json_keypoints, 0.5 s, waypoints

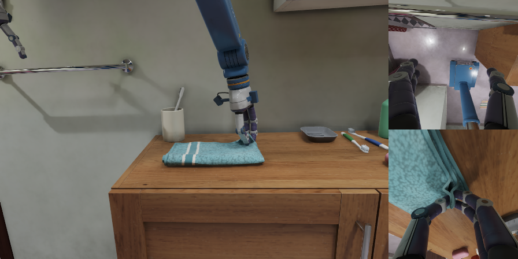R 612 -519 41, 5 -16 -99, 90 -41 12, 1, tips 0 -11 146, 12 7 147, -12 6 147. L 659 225 307, 0 0 -100, 0 -100 0, 126, tips 0 75 145, 12 -74 147, -12 -74 147. Camera -153 -452 267, 96 11 -25, 10 -99 -5
{"right": {"points": [605.6, -499.8, 159.4, 602.5, -515.2, 40.0, 621.1, -523.7, 42.4], "thumb": [0.0, -10.9, 146.4], "index": [11.5, 7.3, 146.8], "middle": [-11.5, 6.3, 147.4]}, "left": {"points": [659.0, 225.5, 426.8, 658.8, 152.3, 306.9, 659.0, 298.4, 306.8], "thumb": [0.0, 75.1, 145.4], "index": [11.5, -74.1, 146.5], "middle": [-11.5, -74.1, 146.5]}}

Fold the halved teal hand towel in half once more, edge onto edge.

{"right": {"points": [608.2, -500.3, 155.6, 606.7, -515.6, 36.1, 624.9, -523.6, 38.6], "thumb": [0.0, 8.6, 133.9], "index": [11.5, -4.6, 139.3], "middle": [-11.5, -5.7, 138.9]}, "left": {"points": [658.9, 225.4, 426.5, 658.5, 152.3, 306.6, 658.7, 298.4, 306.4]}}
